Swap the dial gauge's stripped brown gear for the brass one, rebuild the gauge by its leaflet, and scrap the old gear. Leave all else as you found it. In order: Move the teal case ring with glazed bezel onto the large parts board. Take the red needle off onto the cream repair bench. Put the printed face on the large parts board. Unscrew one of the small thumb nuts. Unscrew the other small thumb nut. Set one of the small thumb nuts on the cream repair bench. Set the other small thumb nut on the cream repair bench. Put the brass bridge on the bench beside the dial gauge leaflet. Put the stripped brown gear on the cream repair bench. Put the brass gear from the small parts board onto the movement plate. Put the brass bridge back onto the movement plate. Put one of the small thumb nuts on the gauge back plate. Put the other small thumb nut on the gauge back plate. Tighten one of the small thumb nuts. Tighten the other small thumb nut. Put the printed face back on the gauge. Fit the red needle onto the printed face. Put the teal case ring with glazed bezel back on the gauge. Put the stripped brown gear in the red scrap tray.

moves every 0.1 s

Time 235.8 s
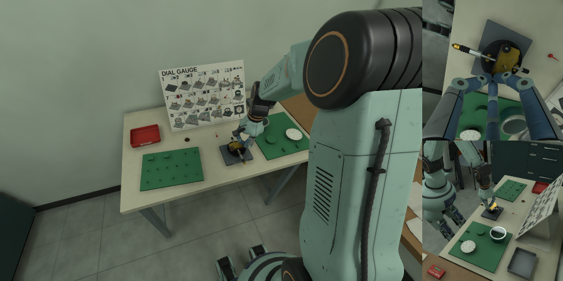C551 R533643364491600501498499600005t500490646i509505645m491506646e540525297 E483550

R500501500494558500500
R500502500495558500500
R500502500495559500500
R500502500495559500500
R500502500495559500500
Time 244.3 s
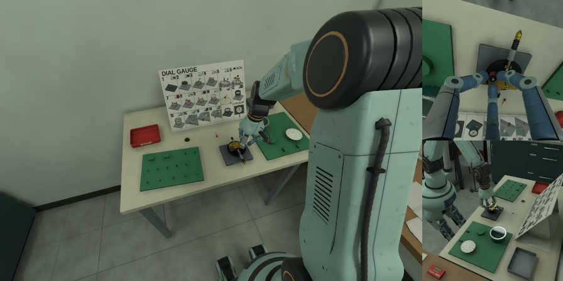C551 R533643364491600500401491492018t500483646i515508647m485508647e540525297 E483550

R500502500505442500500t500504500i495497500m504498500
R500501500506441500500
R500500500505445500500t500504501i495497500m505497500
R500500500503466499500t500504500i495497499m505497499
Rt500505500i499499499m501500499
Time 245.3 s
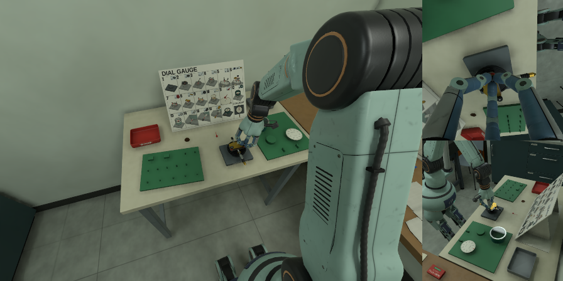C551 R533643365491600500449496414006t500489646i509505646m489505647e540525298 E483550

R500501500496547500500i494497497
R500501500495557500500t500503498m507496496
R500501500495560500500m505496497
R500501501495560500500
R500502501495559501500i494499497m503496498
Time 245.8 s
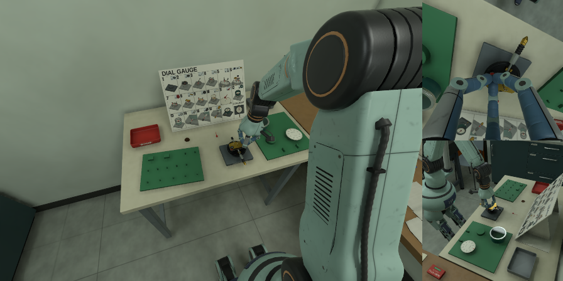C551 R533643364492600501400492497002t500491645i508503646m492506645e540525298 E483550

R500502501495560501500
R500502500494561500500i494500498m503496498
R500502500494559500500i495498498m504497498
R501502501495560500500
R501502500495560500500
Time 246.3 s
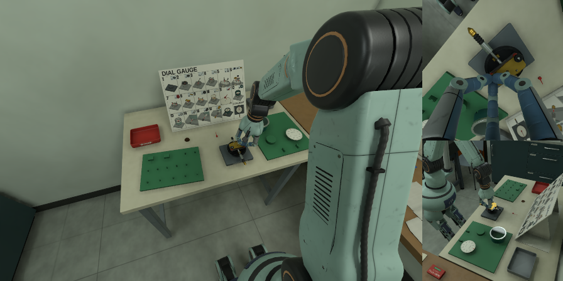C551 R533643365492600501454496589002t500491645i508503646m492505645e540525298 E483550

R501502500495560501500
R501502500495559501500
R500502499494559500500
R500502499494561500500
R500502499494561500500
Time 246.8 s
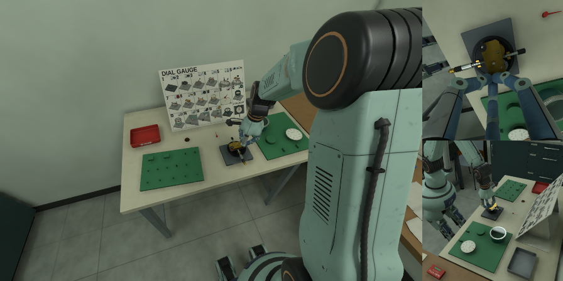C551 R533643365491600500558505581002t500491645i508502646m493505645e540525298 E483550

R500502499495560500500
R500502500495560500500
R500502499495559501500
R500502499494561501500
R500502499494561500500
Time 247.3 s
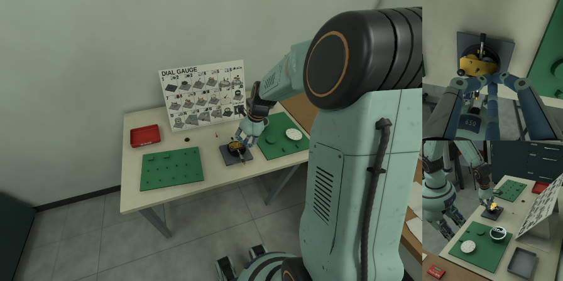C551 R533643365491600501598509482001t500491645i508502645m492505645e540525298 E483550

R499502500495559500500
R499502500495559500500
R499502500495552500500
R499501500499510500500t500499500i498501499m501499499
R499500500503467500500t500495501i503504500m497502500
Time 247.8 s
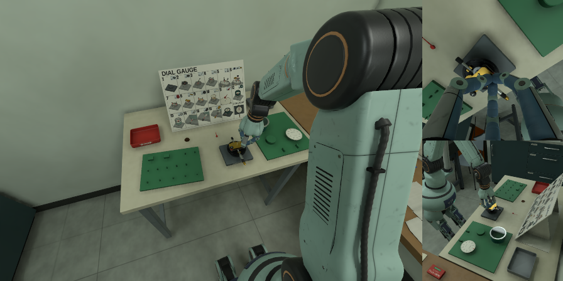C551 R533643364491600501555505417001t500491645i508503645m492504645e540525297 E483550

R500499500504446500500t500492502i507506501m494504501
R500498501505440500500i508505502m493504502
R500498501505441500500i505503501
R500498500505441500500
R500499500505442500500
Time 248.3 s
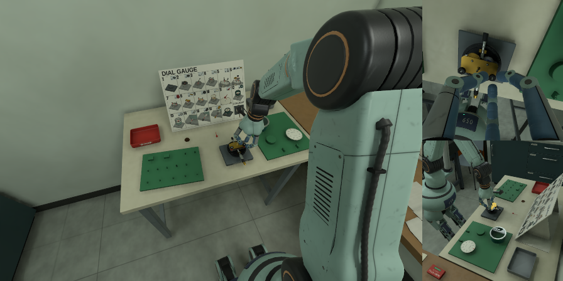C551 R533642365491600500599508509018t500483647i515508646m485508647e540525297 E483550

R500500500505441500500
R500500500505440500500
R500500500505441500500
R500500500505441500500
R500500500505442500500
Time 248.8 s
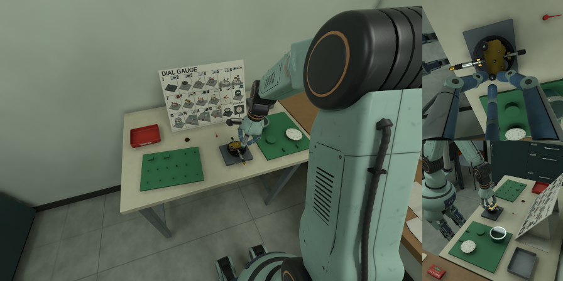C551 R533642364491600500536503593018t500483647i515508646m485508647e540525297 E483550

R500500500505441500500
R500500500505441500500
R500500500505441500500
R500500500505442500500
R500501500505441500500
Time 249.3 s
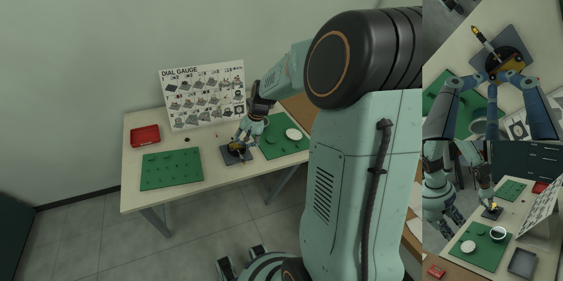C551 R533642364491600500432494573018t500483647i515508646m485508647e540525297 E483550

R500502500505441500500
R500503500506441500500
R500503500506441500500
R500502500505441499500
R500502500505441499500t500505500i496498500m505498500
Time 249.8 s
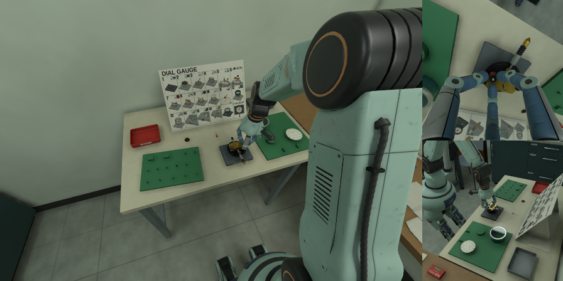C551 R533644364491600500405492470018t500483647i515508646m485508647e540525298 E483550

R500501500505441500500
R500500500505446500500t500505500i496498500m505497500
R500500500504467500500t500505500i496498500m505497500
R500500500501488500500t500501500i498499500m501500499
R500501500500498500500t500503498i496497498m506498497
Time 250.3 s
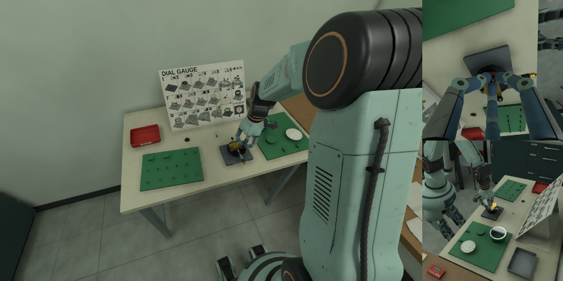C551 R533644365491600500451496413009t500488647i511507647m489506648e540525298 E483550

Rt500505497i494496496m508497495
Rt500503498i496497497m506498497
R500500500500504500500i496497497m506498497
R500501500498525500500t500503498i496496497m506498497
R500501500496547500500i496497498m506499498
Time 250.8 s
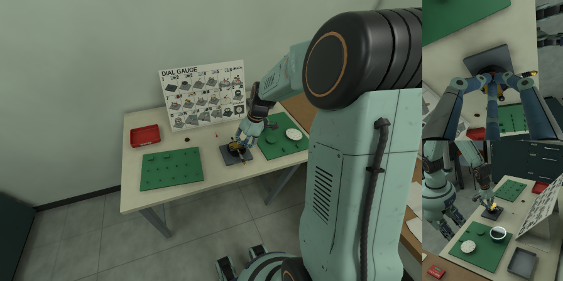C551 R533644365491600501438495422006t500489646i510506646m490505646e540525298 E483550

R500501500495557500500t500502499i497498498m504499498
R500501500494559500500t500502499i496499498m504497498
R500501500494560501500t500503499i495499498m504496498
R500501500495559501500i495500498m504495498
R500501500495559500500
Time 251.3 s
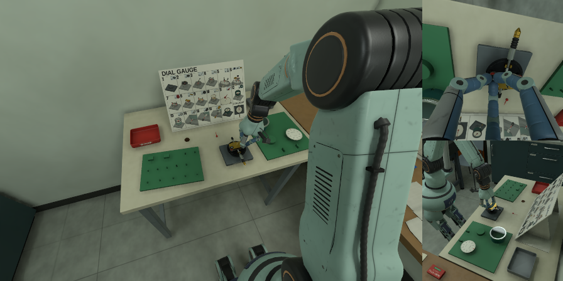C551 R533644365491600501402491519005t500490645i510504645m492506646e540525298 E483550

R500501500495560500500
R500501500494560500500i496500499
R500501500494560501500
R500502500495559500500
R500502500495560500500
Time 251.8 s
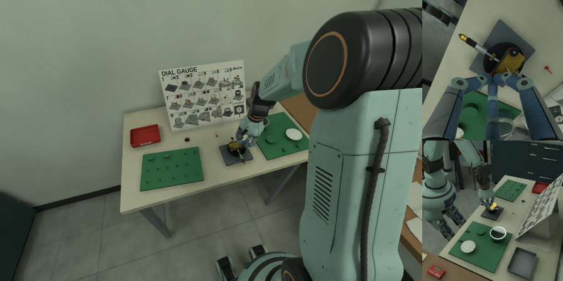C551 R533644364491600500475498597003t500490646i509505645m492505646e540525298 E483550

R500502501495558500500
R500502501495559500500
R500501500495559500500
R500501500495559501500
R500502501495560501500i497499499
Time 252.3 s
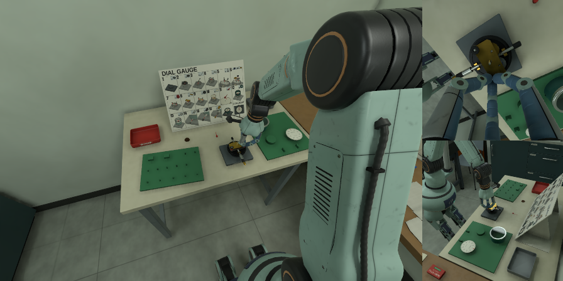C551 R533643364491600500575506565002t500491645i508504645m492504646e540525298 E483550

R500502501495560500500m505498497
R500502500495560500500
R500502500495559500500
R500502500495559500500
R500502501494561500500
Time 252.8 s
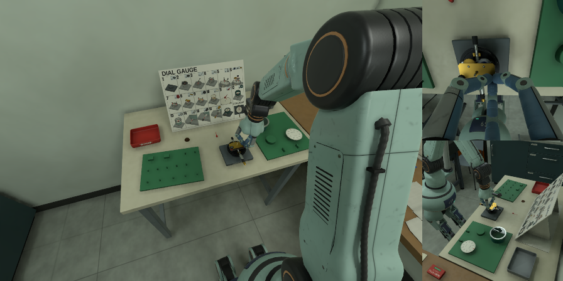C551 R533643364491600501592508461001t500491645i508503645m493504645e540525298 E483550

R500502501495560500500
R500502501496552500500m504498498
R500501500499510500500t500499500i500501500m501500499
R500500501503465500500t500495501i504503501m497502500
R500498501505445500500t500492502i507505502m493505502
